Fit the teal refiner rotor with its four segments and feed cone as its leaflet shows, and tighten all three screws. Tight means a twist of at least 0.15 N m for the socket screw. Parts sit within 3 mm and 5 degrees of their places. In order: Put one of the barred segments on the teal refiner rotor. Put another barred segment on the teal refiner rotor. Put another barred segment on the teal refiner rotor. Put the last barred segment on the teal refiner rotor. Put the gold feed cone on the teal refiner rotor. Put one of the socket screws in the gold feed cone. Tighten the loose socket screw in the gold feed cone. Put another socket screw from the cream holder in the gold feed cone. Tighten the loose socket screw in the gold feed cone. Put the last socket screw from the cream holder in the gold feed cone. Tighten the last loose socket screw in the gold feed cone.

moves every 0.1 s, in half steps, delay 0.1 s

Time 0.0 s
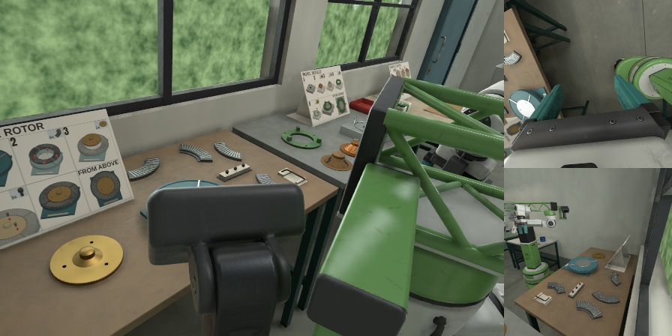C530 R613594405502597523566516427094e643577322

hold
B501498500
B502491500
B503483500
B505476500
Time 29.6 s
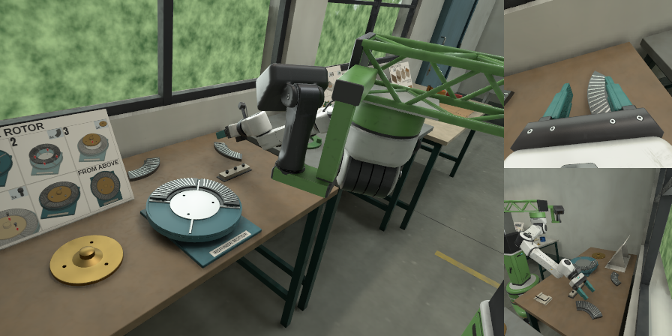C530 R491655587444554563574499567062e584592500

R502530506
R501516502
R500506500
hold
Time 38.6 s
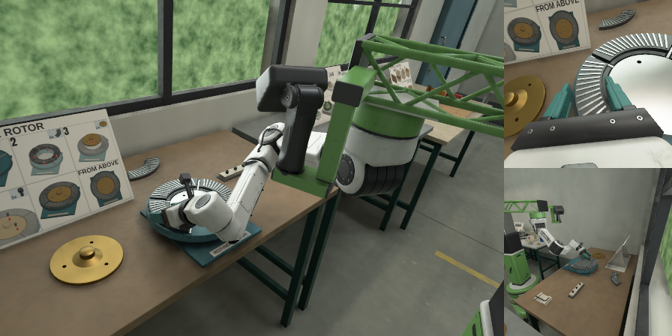C530 R456659451438553557567500574062e534610489

R500472500
R499456498
R500444500
R500440500
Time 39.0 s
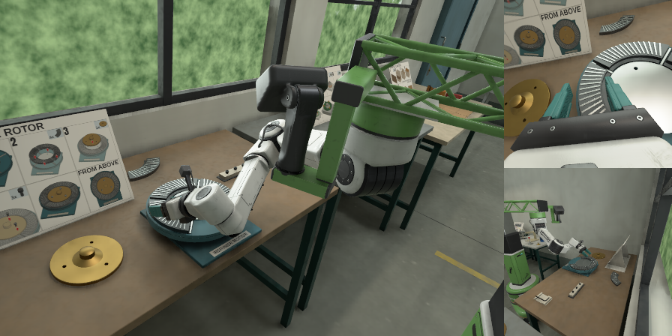C530 R456650451438554557567500574062e534606490

R500450500
R500466500
R500482500
hold
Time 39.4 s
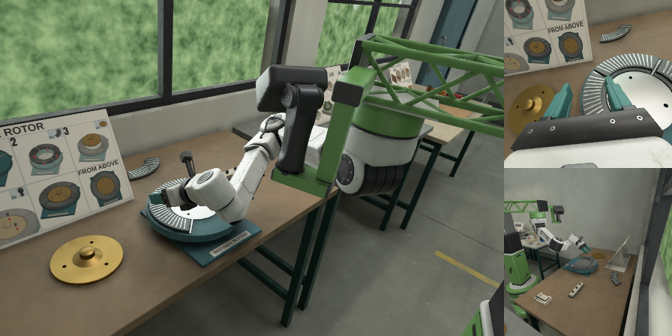C530 R456642451438554557567500574062e534603491

hold
hold
B501498499
B504492496
B509484492
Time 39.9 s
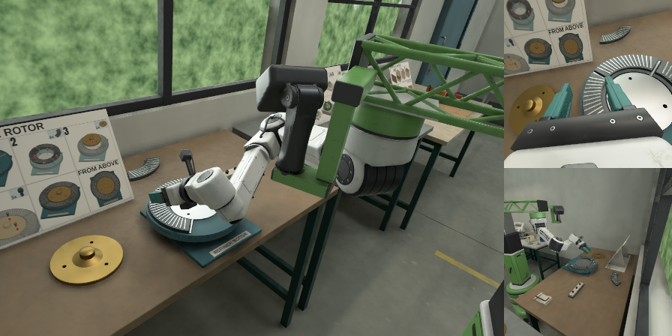C530 R456642453438553557568500574062e534603494

B514476489
B518469486
B521462482
B524455478
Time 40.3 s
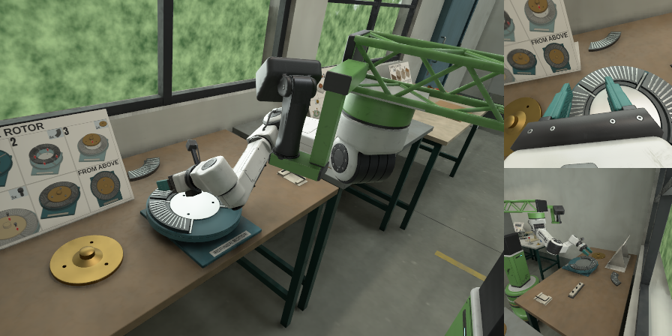C530 R458642474440553560571500571062e539603514

B527450476
B529446475
B531443473
B531441472
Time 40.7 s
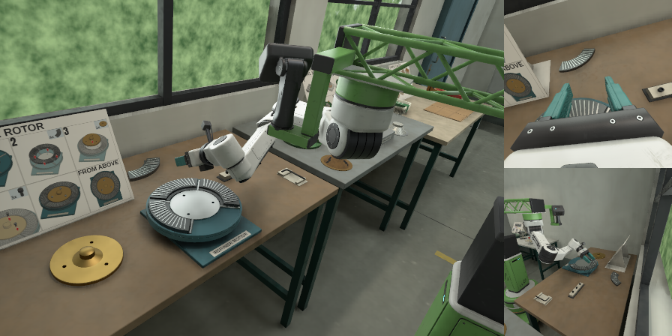C530 R466642514445554564576500565062e550603550

B531441473
B531443473
B530446474
B528449476
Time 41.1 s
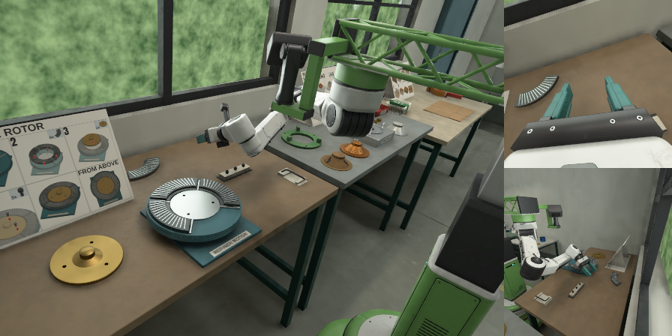C530 R478642559451554569581500559062e564603586

B525454478
B521460481
B518467484
B514475488
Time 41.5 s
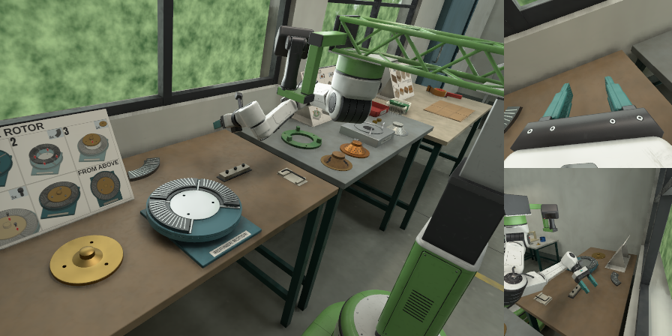C530 R490642591455554572585500553062e577603611

B510483492
B505491496
hold
hold
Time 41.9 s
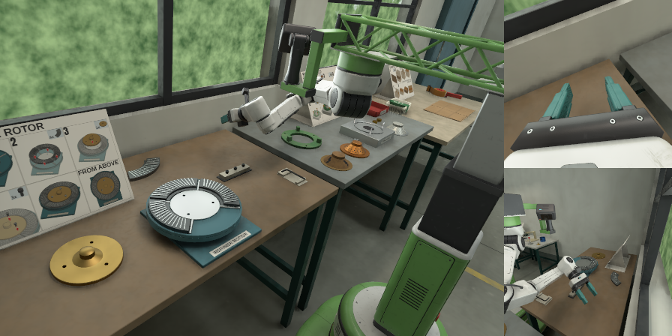C530 R494642602457554572586500552062e580603618

hold
hold
hold
R494500494500496500500
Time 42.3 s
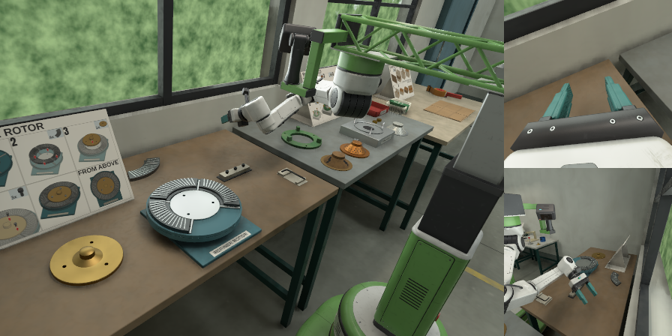C530 R494642602457554572586500551062e580603618

R486500490500490500500
R475502481500480500500
R467502472500472500500
R458502465500466500500
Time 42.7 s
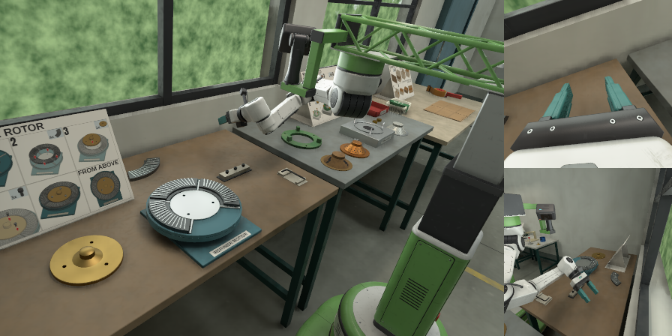C530 R489643598447554566578500563062e579601618

R454504463500464500500
R454504459500462500500
R454504459498460501500
R454502459498460501500
